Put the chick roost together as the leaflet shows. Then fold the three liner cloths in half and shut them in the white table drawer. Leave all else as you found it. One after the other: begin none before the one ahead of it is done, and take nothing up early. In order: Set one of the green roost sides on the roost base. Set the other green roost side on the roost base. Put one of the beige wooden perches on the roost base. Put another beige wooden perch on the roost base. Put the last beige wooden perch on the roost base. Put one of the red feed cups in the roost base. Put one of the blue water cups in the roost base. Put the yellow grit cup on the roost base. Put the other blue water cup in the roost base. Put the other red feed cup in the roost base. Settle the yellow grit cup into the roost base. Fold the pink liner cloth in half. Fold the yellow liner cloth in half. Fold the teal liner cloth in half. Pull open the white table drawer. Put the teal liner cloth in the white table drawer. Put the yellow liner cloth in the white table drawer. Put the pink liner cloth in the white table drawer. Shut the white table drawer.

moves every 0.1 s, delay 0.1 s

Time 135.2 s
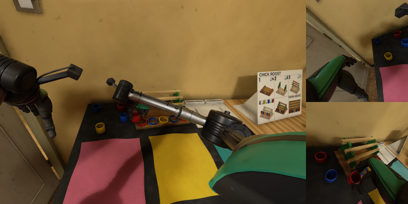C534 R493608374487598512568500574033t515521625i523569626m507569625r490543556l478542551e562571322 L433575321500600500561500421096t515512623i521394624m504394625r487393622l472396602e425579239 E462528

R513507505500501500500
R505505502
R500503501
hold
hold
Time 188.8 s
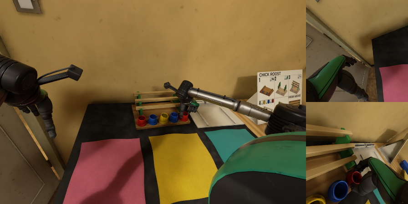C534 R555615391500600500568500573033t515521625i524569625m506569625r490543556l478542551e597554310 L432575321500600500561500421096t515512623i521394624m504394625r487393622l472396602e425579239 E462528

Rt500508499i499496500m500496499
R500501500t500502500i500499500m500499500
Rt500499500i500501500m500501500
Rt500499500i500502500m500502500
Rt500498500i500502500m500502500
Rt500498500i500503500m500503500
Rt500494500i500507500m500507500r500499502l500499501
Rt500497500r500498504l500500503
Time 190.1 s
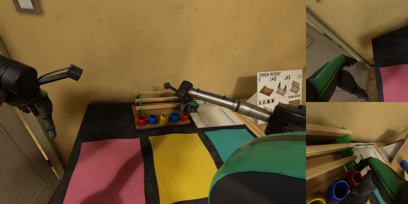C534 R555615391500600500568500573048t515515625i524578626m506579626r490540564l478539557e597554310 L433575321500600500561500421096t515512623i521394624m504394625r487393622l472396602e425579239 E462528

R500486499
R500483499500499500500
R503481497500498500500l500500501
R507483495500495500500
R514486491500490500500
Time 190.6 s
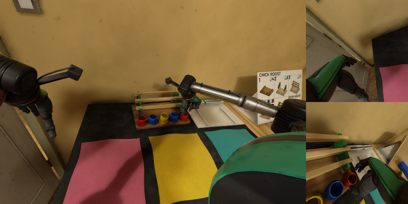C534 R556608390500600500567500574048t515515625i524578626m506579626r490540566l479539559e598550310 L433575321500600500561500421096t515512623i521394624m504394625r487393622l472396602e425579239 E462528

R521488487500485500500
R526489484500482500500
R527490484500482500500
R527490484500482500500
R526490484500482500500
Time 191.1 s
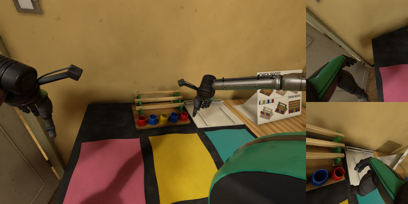C534 R568602383500600501544499590048t515515625i524578626m506579626r490540566l479539560e604520301 L432575322500600500561500421096t515512623i521394624m504394625r487393622l472396602e425579239 E462528

R527490484500482500500
R526490484499483500500
R526490484499482500500
R526491484499482501500
R525491484500482501500
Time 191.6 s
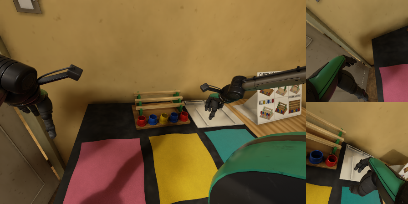C534 R581598375501600500513500599048t515515625i524578626m506579626r490540566l479539560e604502287 L432575322500600500561500421096t515512623i521394624m504394625r487393622l472396602e425579239 E462528

R525490486500484500500e507495476
R521491489500486499500e519512473
R516494491500489500500
R508498494500493500500
hold
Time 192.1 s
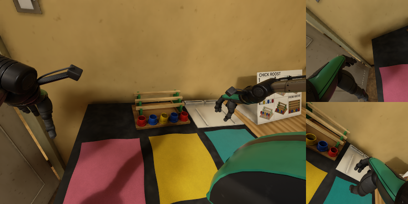C534 R592594369500600501489499599048t515515625i524578626m506579626r490540566l479539560e609502274 L432575322500600500561500421096t515512623i521394624m504394625r487393622l472396602e424579239 E462528

hold
hold
R492501501500502502500t500499500i499502500m500501500
R482502503500505503500t500498500i499503500m500502500
R468504505501507505500i500503500
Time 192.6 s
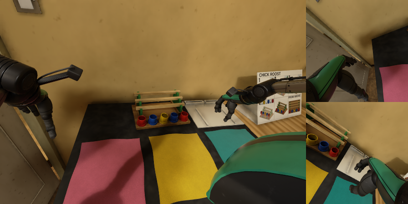C534 R590594369498600501489499599049t515514625i524579626m506579626r490540566l479539560e609503274 L432575322500600500561500421096t515512623i521394624m504394625r487393622l472396602e425579239 E462528

R458505507501509506500e484488522
R453506507501510508500e496505518
R454506508502511508500
R455505508502511508500
R455505509502511508500
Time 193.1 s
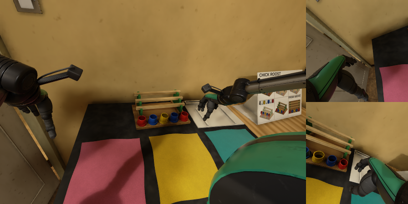C534 R568597373487599504506497600053t515513625i524581626m506580626r490540566l479539560e606502283 L432575321500600500561500421096t515512623i521394624m504394625r487393622l472396602e425579239 E462528

R455505509502511508500
R454506508502511508500
R454506508502511508500
R455506508502511507500
R460508508502509506500
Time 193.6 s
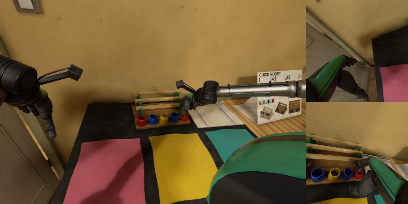C534 R544600377475596510526496596053t515513625i524581626m506580626r490540566l479539560e608519294 L433575322500600500561500421096t515512623i521394624m504394625r487393622l472396602e425579239 E462528

R466510508501507505500
R475514508
R483516508
R489517506
R493516505
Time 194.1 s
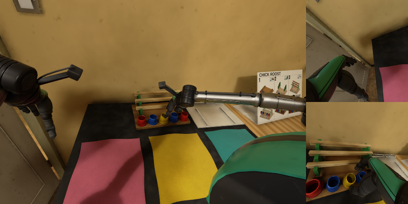C534 R530606382471595513534497594053t515513625i524581626m506580626r490540566l479539560e604536305 L433575321500600500561500421096t515512623i521394624m504394625r487393622l472396602e425579239 E462528

R496515503
R498513502
R498510501
R499507501
R499504500
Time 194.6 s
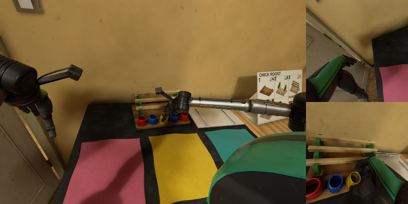C534 R528613383471595514534497594053t515513625i524581626m506580626r490540566l479539560e602542307 L432575322500600500561500421096t515512623i521394624m504394625r487393622l472396602e425579239 E462528

hold
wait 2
Rt500506500i500495500m500494500
hold
Ri500495500m500494500
Rt500505500i500494500m500494500
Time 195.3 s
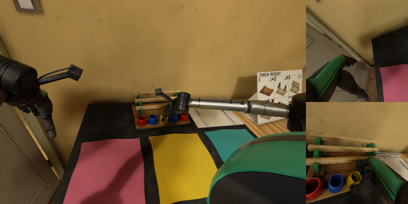C534 R528614383471595514534497594045t515517625i524577626m506576626r490540566l479539560e601543308 L432575322500600500561500421096t515512623i521394624m504394625r487393622l472396602e425579239 E462528

Rt500505500i500494500m500494500
Rt500505500i500494500m500494500
Rt500500499i500494500m500499500
Rt500503499i500498499m500498499
Rt501508498i499498499m500496498r500500499l500500499
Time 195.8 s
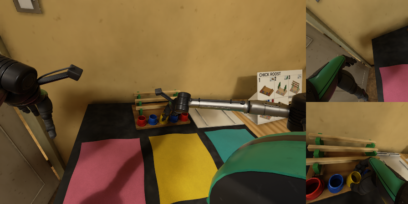C534 R528614383471595514534497594035t515520625i524570626m506570626r490540566l479539560e601543308 L432575322500600500561500421096t515512623i521394624m504394625r487393622l472396602e425579239 E462528

Rt501514498i499497499m500494498r500500497l501500497
Rt501511499m500496499
Rr500500497l501501497
Ri499495499m500495498r500500497l501501497
Rt500510498
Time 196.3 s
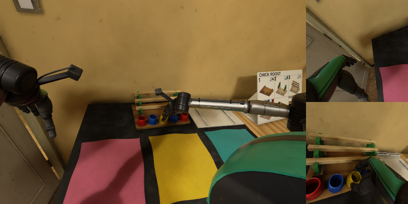C534 R528614383471595514534497594034t515522625i524570625m506570626r490540563l479539556e601543308 L432575322500600500561500421096t515512623i521394624m504394625r487393622l472396602e425579239 E462528

Rr500500497l500500498
hold
Rm500495499r500501497l500500498
hold
hold
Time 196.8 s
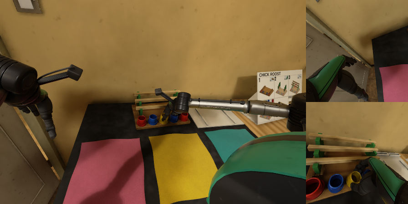C534 R528614383471595514534497594033t515522625i524570625m506570625r490541558l479540553e601543308 L432575322500600500561500421096t515512623i521394624m504394625r487393622l472396602e425579239 E462528

Rr500501498l500501499
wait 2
Ri500495499r499502499l500501499
R500498500
R500498499
R501498498
hold
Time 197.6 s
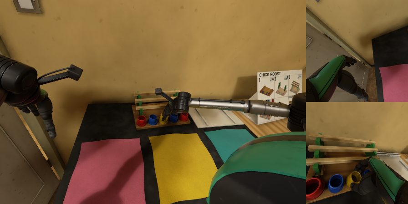C534 R528613383471595514534497594033t515522625i524570625m506570626r489543556l478542551e601543307 L432575322500600500561500421096t515512623i521394624m504394625r487393622l472396602e425579239 E462528

R501500498
R500500499499500498500
R499499501498500495500
R497499502496501493500
R497499501495501493500
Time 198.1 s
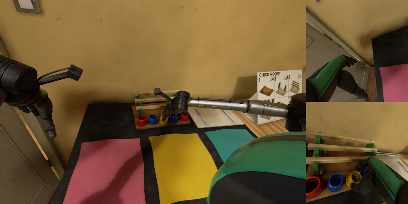C534 R528613383475596512534497594033t515522625i524570625m506570626r489543556l478542551e601544308 L432575322500600500561500421096t515512623i521394624m504394625r487393622l472396602e425579239 E462528

R497499501495500493500
R497499502496500492500
R497501501497500494500
R498502500498500497500
R500503500
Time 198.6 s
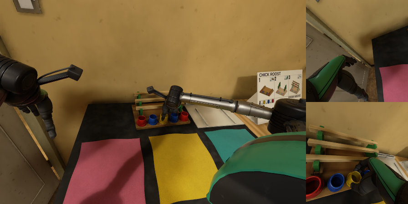C534 R527614383486599505534500594033t515522625i524570625m506570626r489543556l478542551e597550311 L433575321500600500561500421096t515512623i521394624m504394625r487393622l472396602e425579239 E462528

R500503500
R500504499
R500504499
Rt502510498m500494498
R500500500t502512498i499495499
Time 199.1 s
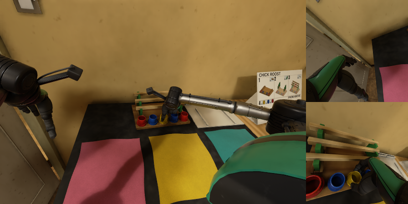C534 R527615383487599505534500594033t515522625i524570625m506570625r489543556l478542551e596551312 L432575322500600500561500421096t515512623i521394624m504394625r487393622l472396602e425579239 E462528

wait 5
Rt501509498i499496499m500496499
Rt500502500i500499500m500499500
Rt500499500i500501500m500501500
Rt500499500i500501500m500501500
Rt500498500i500502500m500502500
Rt500498500i500503500m500503500
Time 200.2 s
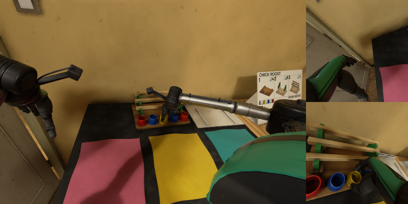C534 R527615383487599504534500594036t515520625i524571625m506572625r489543556l478542551e596551312 L432575322500600500561500421096t515512623i521394624m504394625r487393622l472396602e425579239 E462528

Rt500494500i500506500m500507500r500499502l500499501
Rt500496500i500506500r500498504l500499504
Rr501497505l501498506
Rm500501500r500499506
Rr500500504l500500502
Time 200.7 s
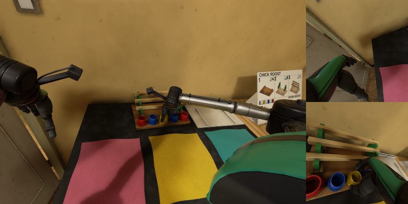C534 R527615383487599504534501594048t515515625i524578625m506579625r490541560l478540555e596551312 L432575322500600500561500421096t515512623i521394624m504394625r487393622l472396602e425579239 E462528

Rr500501503l500500502
Rr500500502
Rr500500502l501499503
Rl501500501
Rr500499501l501500501
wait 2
R501496500
R501492499
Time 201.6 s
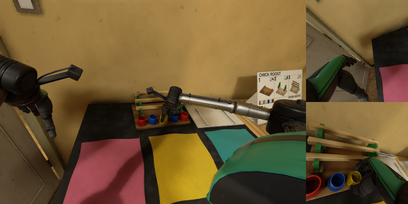C534 R527615383487599504534501594049t515515625i524578625m506579625r490540566l479539559e596551312 L432575322500600500561500421096t515512623i521394624m504394625r487393622l472396602e425579239 E462528

R500488499
R500486498
R500483499
R500481497
R502478487
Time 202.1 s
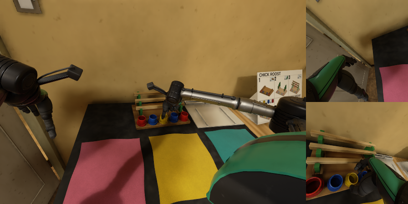C534 R527608383487599505534500594048t515515625i524578625m506579625r490540566l479539559e597549311 L432575322500600500561500421096t515512623i521394624m504394625r487393622l472396602e425579239 E462528

R505475476
R508473470
R510472469
R517473473
R525473477
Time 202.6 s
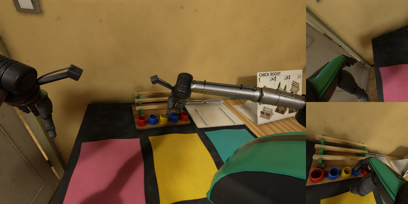C534 R531595370487599505534500594048t515515625i524578625m506579625r490540566l479539559e603537306 L432575322500600500561500421096t515512623i521394624m504394625r487393622l472396602e425579239 E462528

R530473479
R529474479
R524478483
R517484488
R509491494
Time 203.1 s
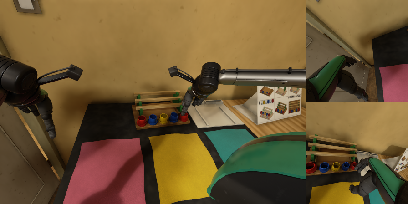C534 R544582361486599505534500594048t515515625i524578625m506579625r490540566l479539559e611516288 L432575322500600500561500421096t515512623i521394624m504394625r487393622l472396602e425579239 E462528

hold
hold
hold
B499500499
B495502491
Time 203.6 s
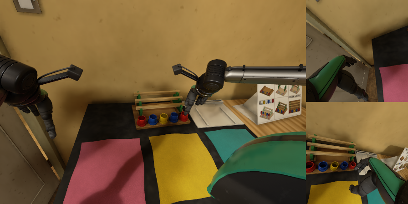C534 R545581359487599504534501594048t515515625i524578625m506579625r490540566l479539559e611514284 L433575321500600500561500421096t515512623i521394624m504394625r487393622l472396602e425579239 E462528

B487506476
B479511458
B471515444
B466518434
B464519430
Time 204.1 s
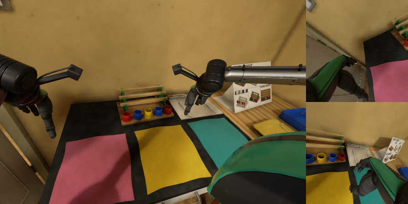C534 R545581359487599504534501594048t515515625i524578625m506579625r490540566l479539559e609514289 L433575321500600500561500421096t515512623i521394624m504394625r487393622l472396602e424579238 E462528

B465519431
B468517438
B474514449
B483509465
B491504483
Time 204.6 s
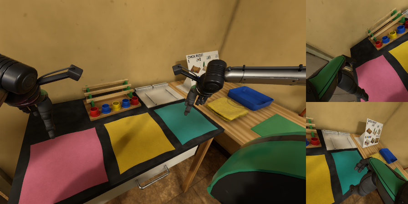C534 R545581360486599505534500594048t515515625i524578625m506579625r490540566l479539559e610514288 L432575322500600500561500421096t515512623i521394624m504394625r487393622l472396602e424579240 E462528

hold
hold
R500500501
hold
hold
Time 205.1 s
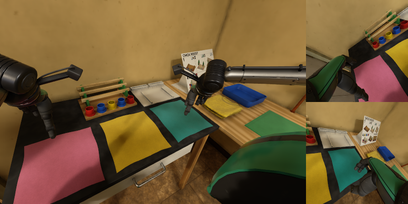C534 R545581359487599504534501594048t515515625i524578625m506579625r490540566l479539559e611514284 L432575321500600500561500421096t515512623i521394624m504394625r487393622l472396602e425579239 E462528

hold
hold
E501500
E516506
E544518
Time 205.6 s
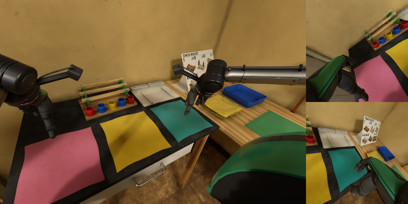C534 R546581359487599504535501594048t515515625i524578625m506579625r490540566l479539559e612514284 L433575322500600500561500421096t515512623i521394624m504394625r487393622l472396602e425579239 E462528

E578531
E604542
E612545
E599540
E568527
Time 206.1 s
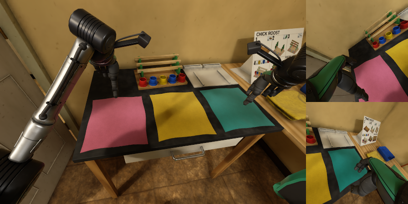C545 R597577331490599509570501571048t515515625i524578625m506579625r490540566l479539559e626509236 L478571343500600500523500403096t515512623i521394624m504394625r487393622l472396602e437575271 E487538

hold
hold
hold
hold
hold
hold
